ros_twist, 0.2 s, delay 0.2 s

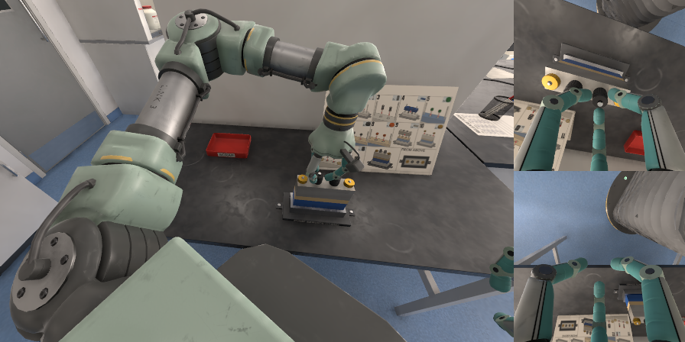R 326 -204 1032, 0 0 -100, 0 100 0, 41, tips 0 -29 146, 24 14 146, -24 14 146. L 448 115 982, 0 0 -100, -97 23 0, 29, tips 0 23 147, 18 -11 146, -20 -12 147. Base. Head 37 46. Camera 90 48 1332, 56 42 -72, 60 -80 0

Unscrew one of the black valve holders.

right_twist: {linear: {x: 0.000, y: 0.000, z: 0.000}, angular: {x: 0.00, y: 0.00, z: 0.00}}
right_gripper: {position: 0.041}
right_thumb: {thumb_x: 0.000, thumb_y: 0.000, thumb_z: 0.000}
right_index: {index_x: 0.000, index_y: 0.000, index_z: 0.000}
right_middle: {middle_x: 0.000, middle_y: 0.000, middle_z: 0.000}
left_twist: {linear: {x: -0.003, y: -0.003, z: 0.000}, angular: {x: 0.00, y: 0.00, z: 0.18}}
left_gripper: {position: 0.019}
left_thumb: {thumb_x: 0.000, thumb_y: 0.000, thumb_z: 0.000}
left_index: {index_x: 0.000, index_y: 0.000, index_z: 0.000}
left_middle: {middle_x: 0.000, middle_y: 0.000, middle_z: 0.000}
cmd_vel: {linear: {x: 0.000, y: 0.000}, angular: {z: 0.00}}
head: {pan: 0.00, tilt: 0.00}
